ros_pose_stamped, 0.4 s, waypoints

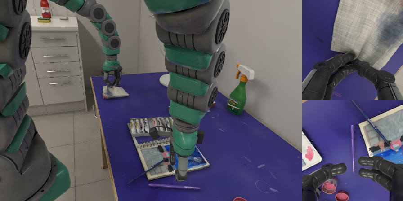R 340 -473 80, 1 0 -100, 81 59 1, 19, tips 0 -19 129, 12 17 131, -12 18 131. L 665 124 17, 0 0 -100, -98 20 0, 0, tips 0 7 145, 12 -5 146, -12 0 145. Camera -11 -615 498, 71 50 -50, 60 -80 7
right_pose: {position: {x: 0.3397, y: -0.4727, z: 0.0802}, orientation: {x: 0.453, y: 0.891, z: 0.003, w: 0.003}}
right_gripper: {position: 0.0191}
right_thumb: {thumb_x: 0.0000, thumb_y: -0.0188, thumb_z: 0.1293}
right_index: {index_x: 0.0115, index_y: 0.0171, index_z: 0.1306}
right_middle: {middle_x: -0.0115, middle_y: 0.0176, middle_z: 0.1306}
left_pose: {position: {x: 0.6655, y: 0.1243, z: 0.0170}, orientation: {x: -0.631, y: 0.776, z: -0.002, w: 0.001}}
left_gripper: {position: 0.0000}
left_thumb: {thumb_x: 0.0000, thumb_y: 0.0071, thumb_z: 0.1449}
left_index: {index_x: 0.0115, index_y: -0.0053, index_z: 0.1464}
left_middle: {middle_x: -0.0115, middle_y: 0.0002, middle_z: 0.1452}

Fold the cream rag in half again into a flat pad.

right_pose: {position: {x: 0.3398, y: -0.4728, z: 0.0803}, orientation: {x: 0.453, y: 0.891, z: 0.003, w: 0.003}}
right_gripper: {position: 0.0189}
right_thumb: {thumb_x: 0.0000, thumb_y: -0.0191, thumb_z: 0.1295}
right_index: {index_x: 0.0115, index_y: 0.0170, index_z: 0.1306}
right_middle: {middle_x: -0.0115, middle_y: 0.0184, middle_z: 0.1306}
left_pose: {position: {x: 0.6675, y: 0.1222, z: 0.0314}, orientation: {x: -0.631, y: 0.776, z: -0.001, w: 0.002}}
left_gripper: {position: 0.0003}
left_thumb: {thumb_x: 0.0000, thumb_y: -0.0052, thumb_z: 0.1392}
left_index: {index_x: 0.0115, index_y: 0.0051, index_z: 0.1416}
left_middle: {middle_x: -0.0115, middle_y: 0.0068, middle_z: 0.1419}
